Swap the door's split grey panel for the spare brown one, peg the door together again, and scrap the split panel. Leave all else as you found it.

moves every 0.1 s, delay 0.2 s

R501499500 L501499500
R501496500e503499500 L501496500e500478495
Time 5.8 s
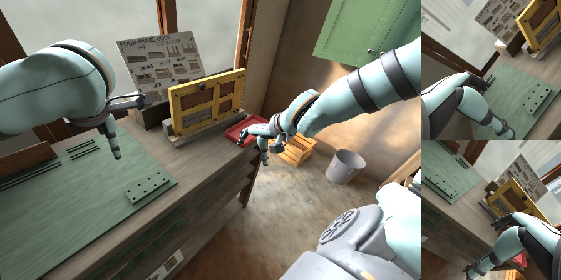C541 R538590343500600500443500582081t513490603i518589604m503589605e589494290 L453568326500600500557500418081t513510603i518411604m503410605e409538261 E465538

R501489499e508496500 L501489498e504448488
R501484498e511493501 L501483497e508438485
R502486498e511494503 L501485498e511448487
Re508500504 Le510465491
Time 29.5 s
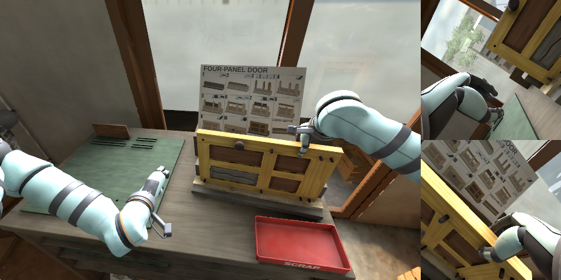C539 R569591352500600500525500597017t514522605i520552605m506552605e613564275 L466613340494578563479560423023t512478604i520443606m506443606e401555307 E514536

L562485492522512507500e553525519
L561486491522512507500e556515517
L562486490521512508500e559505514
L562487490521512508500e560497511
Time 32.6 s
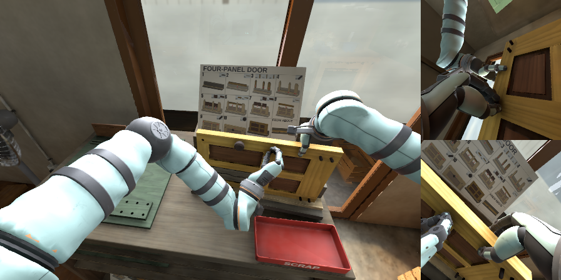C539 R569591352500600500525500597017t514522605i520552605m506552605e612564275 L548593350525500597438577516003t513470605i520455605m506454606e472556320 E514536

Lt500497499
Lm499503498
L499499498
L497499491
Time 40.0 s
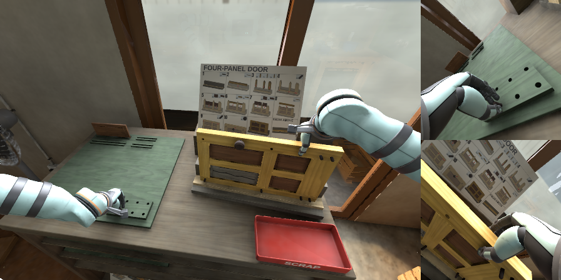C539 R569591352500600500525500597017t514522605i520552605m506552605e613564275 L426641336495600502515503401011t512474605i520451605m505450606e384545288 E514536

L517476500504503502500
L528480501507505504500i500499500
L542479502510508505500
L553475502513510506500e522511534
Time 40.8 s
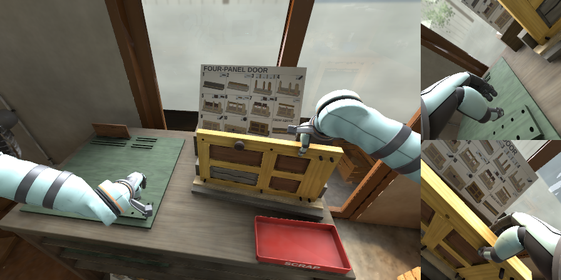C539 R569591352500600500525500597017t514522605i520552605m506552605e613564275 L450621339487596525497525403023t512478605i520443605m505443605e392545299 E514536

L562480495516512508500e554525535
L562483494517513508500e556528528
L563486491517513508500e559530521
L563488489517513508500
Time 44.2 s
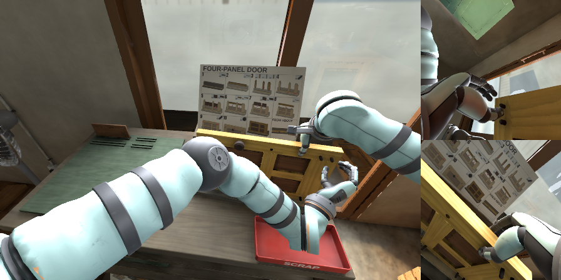C539 R569591352500600500525500597017t513523604i520552606m505552605e612564275 L586594335524500597418554521022t512478605i520443605m505443605e500556304 E514536

L500498508t500495500i500504500m500505500e496505502
L500498503t500495500i500504500m500505500
Lt500495500i500505500m500505500
Lt500495500i500505500m500505500
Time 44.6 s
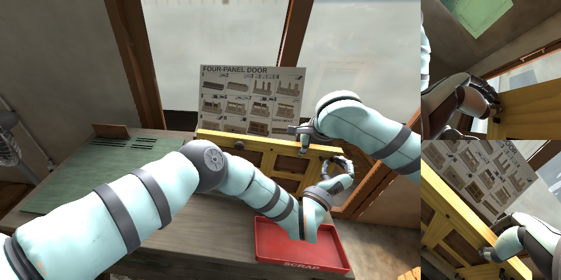C539 R569591352500600500525500597017t513523604i520552606m505552605e612564275 L587593340524500597418554520010t512471605i520448605m505449605e498558305 E514536

Lt500495500i500505500m500505500
Lt500500499i500505500m501500500
Lt500497499m500501499
Lt501494498i499501499m500502499
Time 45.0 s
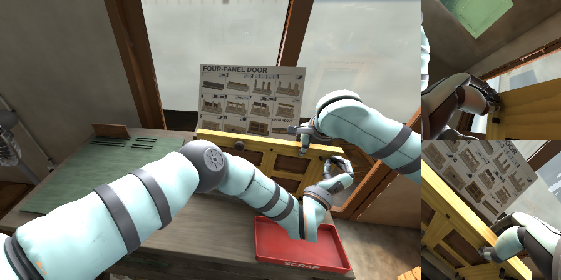C539 R569591352500600500525500597017t513523604i520552606m505552605e612564275 L587593340524500597418554520001t512468605i520454606m505454606e498559305 E514536

L498498498
L496498492m500503499e496504503
L495498484e492508505
L494498479e491510505
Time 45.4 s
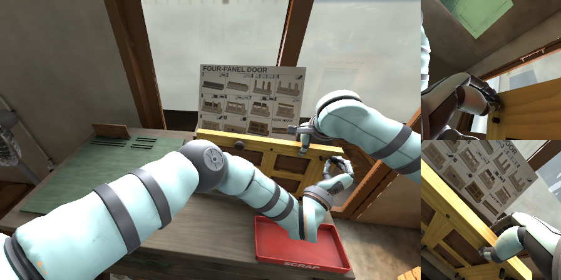C539 R569591352500600500525500597017t513522604i520552606m505552605e612564275 L587593340524500597418554520001t513467605i520454605m505454606e498559305 E514536

L493499477e492513504
L490499473499500499500e490515505
L486499472498499499500
L478500481496497497500
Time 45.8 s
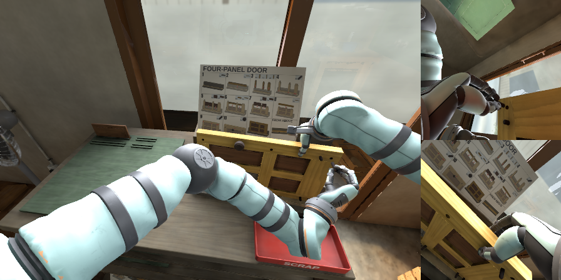C539 R569591352500600500525500597017t513523604i520552606m505552605e612564275 L584594331524501597418554520001t513467605i520453605m506454606e494563308 E514536

L469502492493494495500
L458503501489491494500e470521512
L448505506485489493500t499496499e462524512
L442506509483487491500e456529510
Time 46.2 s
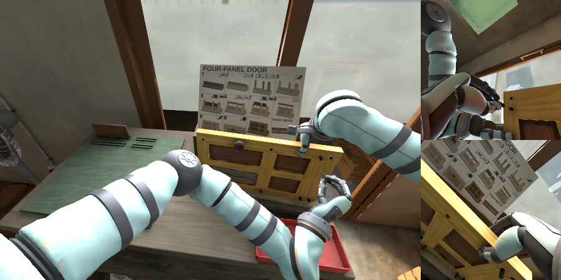C539 R569591352500600500525500597017t513523604i520552606m505552605e612564275 L573595324518509598420559510001t513467605i520453605m506454606e487570311 E514536

L439507510483486490500e452532505
L437507510482485490500e449533500
L437507511482485491500e448530496
L437508511482485491500e448528492
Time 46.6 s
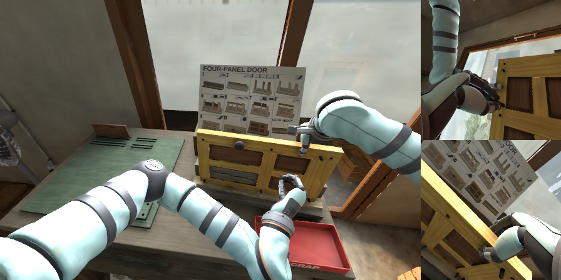C539 R569591352500600500525500597017t513523604i520552606m505552605e612565275 L548599328503534594429567479001t513467605i520453605m506454606e468582316 E514536

L437507511482485491500e448525488
L436507511482485491500e447521485
L436508511482485491500e447516482
L437508511482485491500e447510480
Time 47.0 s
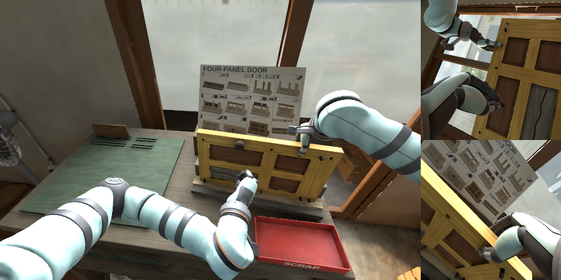C539 R569591352500600500525500597017t513523604i520552606m505552605e612565275 L520603333491559580446565446001t513467605i520453605m506454606e445593313 E514536

L437509510482485491500e447504478
L437511507482486491500e447497476
L436512505482486491500e445489475
L436514504482486491500e445480473
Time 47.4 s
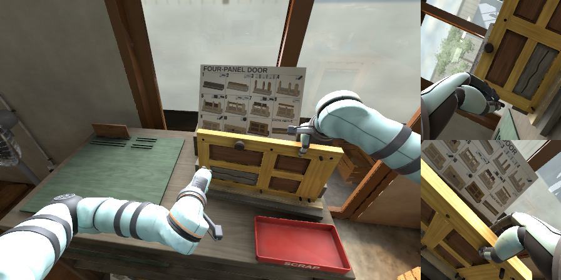C539 R569591352500600500525500597017t513523604i520552606m505552605e613565275 L493608337486581558468552420001t513467605i520453605m506454606e421597304 E514536

L437516502482486492500e447471472
L437517499482486492500e449461470
L438517497483487492500e454454467
L441518496484488492500e464451468
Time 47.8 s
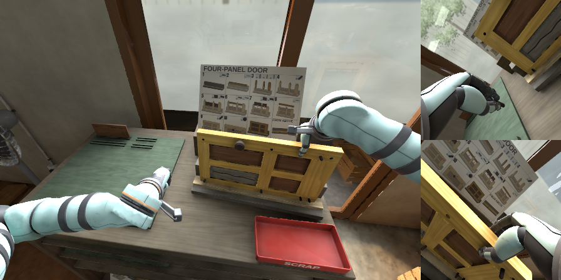C539 R569591352500600500525500597017t513523604i520552606m505552605e613565275 L465615337489595531492530405001t513467605i520453605m506454606e396588292 E514536

L446519495485489493500
L457525496488491495500
Rt501517495i499491497 L471529497492493496500
L485528498495496498500
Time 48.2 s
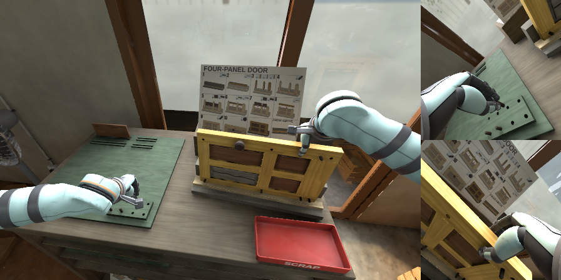C539 R569591352500600500525500597017t513523604i520552606m505552605e613565275 L440625335497600506511507401001t513467605i520453605m506454606e379567278 E514536

L494522499
L499512499
hold
hold
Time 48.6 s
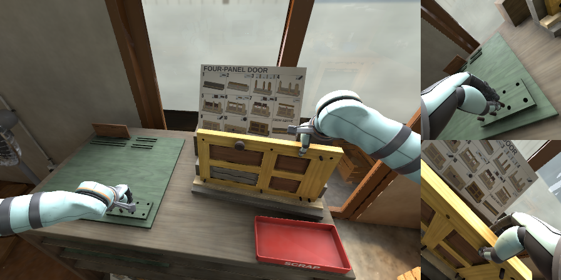C539 R569591352500600500525500597017t513522604i520552606m505552605e613565275 L434636335500600500516500401001t513467605i520453605m506454606e378568274 E514536

hold
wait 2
L502498499
hold
hold
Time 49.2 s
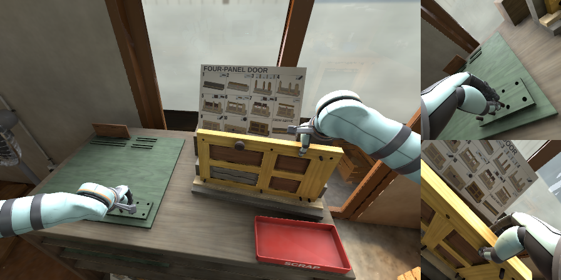C539 R569591352500600500525500597017t513522604i520552606m505552605e613565275 L434637335500600500516500401001t513467605i520453605m506454606e378569274 E514536

hold
L501503497503500502500
L502507497505500503500
L502506498504500502500
L501504499
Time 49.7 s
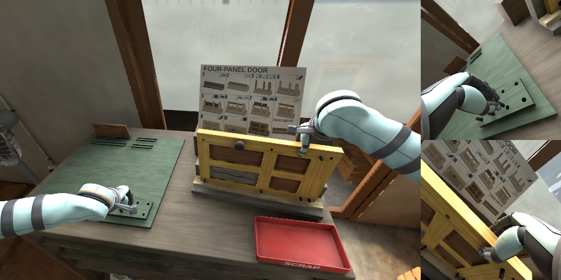C539 R569591352500600500525500597017t513522604i520552606m505552605e613565275 L435637335499600501516501401001t513467605i520453605m506454606e378570274 E514536

L500502499
L498500498
L499499497
L501499497
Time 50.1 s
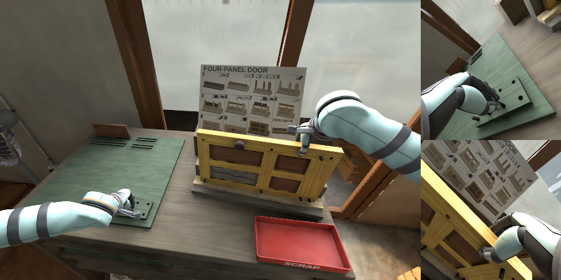C539 R569591352500600500525500597017t513522604i520552606m505552605e613565275 L435640335497600505515505401001t513467605i520453605m506454606e379574273 E514536

L502500498
L503500500
L502499501
L500499501
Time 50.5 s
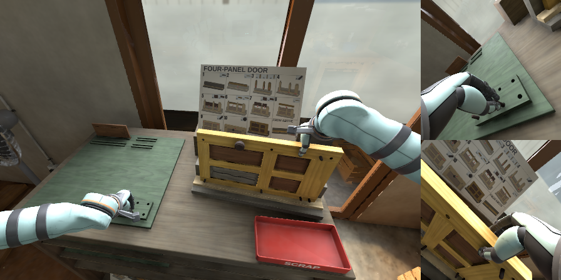C539 R569591352500600500525500597017t513522604i520552606m505552605e613565275 L435641334497600505515506401001t513467605i520453605m506454606e378574273 E514536

L499500500
L499501498
L500503498
L500503498
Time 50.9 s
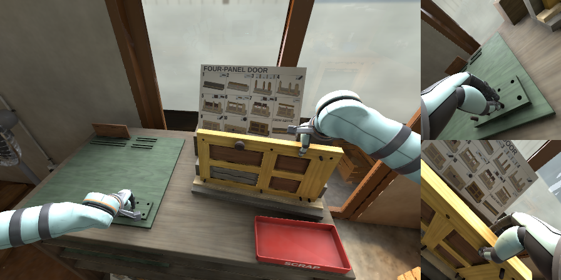C539 R569591352500600500525500597017t513522604i520552606m505552605e613565275 L435641335497600505515505401001t513467605i520453605m506454605e379575273 E514536

L500503499
L500502499
hold
hold
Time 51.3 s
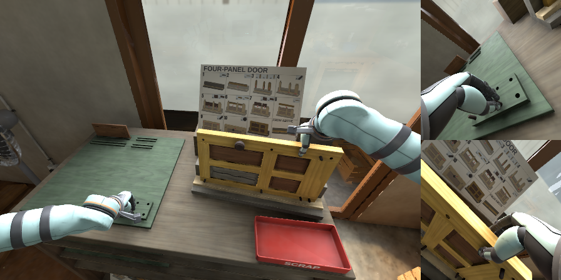C539 R569591352500600500525500597017t513522604i520552606m505552605e613565275 L435643334497600505515505401001t513467605i520453605m506454605e379576273 E514536

hold
L501499499500500501500t500498500i500501500m500501500
Lt500501500i500501500m500501500
Li500499500m500499500
Lt500502500i500498500m500498500
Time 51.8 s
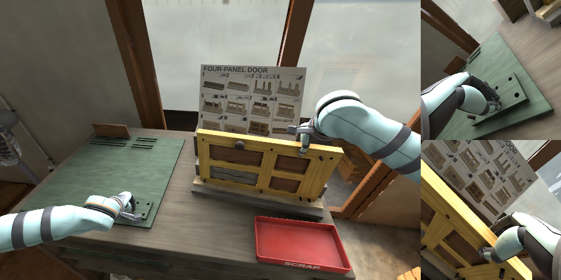C539 R569591352500600500525500597017t513522604i520552606m505552605e613565275 L435643334497600505515506401001t513467605i520453605m506454605e379577273 E514536

Lt500502500i500497500m500497500
L500497499t500503500i500497500m500496500
L500489499t500508500i500492500m500492500
L500479499t500509500i500492500m500492500
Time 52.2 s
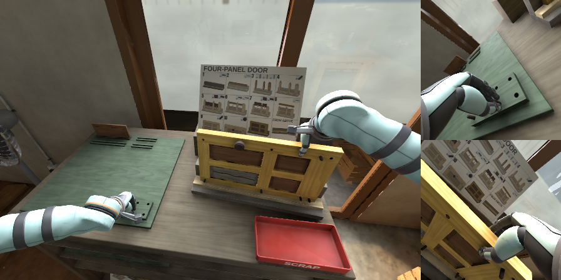C539 R569591352500600500525500597017t513522604i520552606m505552605e613565275 L435644334496600505515506401004t513469605i520451606m506453606e379577273 E514536

Rt503517495i498491497 L503473499i500495500
L507472499502501501500
L517475500505504502500e504498510
L528478501507506504500
